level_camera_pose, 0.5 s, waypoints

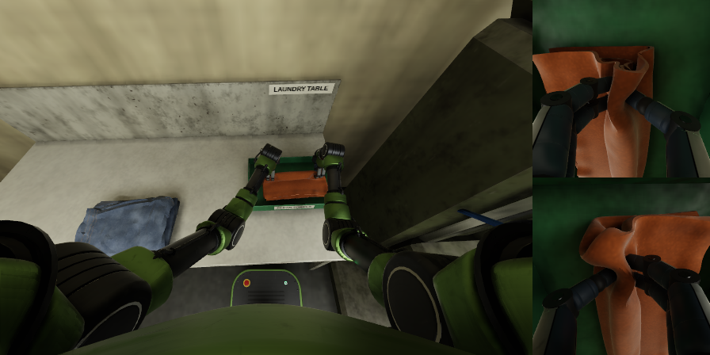R 272 804 538, 0 99 -11, 11 -11 -99, 7, tips 0 -11 143, 12 12 145, -12 14 146. L 23 802 522, -1 99 -11, 7 11 99, 7, tips 0 11 142, 12 -14 145, -12 -13 146. Base. Head 0 57. Camera 862, 0 84 54, 100 0 0
R568701384500599489511489401007t500500500i500500500m500500500 L506701380499599489507511599007t500500500i500500500m500500500 B500500500 E500500

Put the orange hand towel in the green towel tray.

R568706390501599486511486402000t500512494i500490495m500488495 L505706386499599487507513599000t500489495i500511495m500512495 E501500
